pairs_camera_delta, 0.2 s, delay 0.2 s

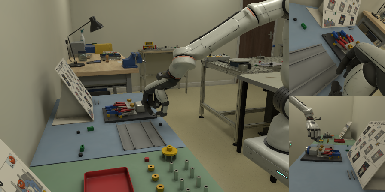R 45 87 1088, -1 97 25, -65 -20 73, 10, tips 24 44 154, 25 89 157, 9 62 105, -14 57 94, -30 55 85. Base. Camera 1264, -2 -96 -28

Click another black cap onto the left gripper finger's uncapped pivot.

position x=+32 y=+5 z=+33 rotation rx=+1.0 ry=+23.6 rz=+5.5 thumb thumb_x=+0 thumb_y=+0 thumb_z=+0 index index_x=+0 index_y=+0 index_z=+0 middle middle_x=+0 middle_y=+0 middle_z=-1 ring ring_x=+0 ring_y=+0 ring_z=+0 little little_x=+0 little_y=+0 little_z=+0 | base forward=+0 left=+0 turn_left=+0.0
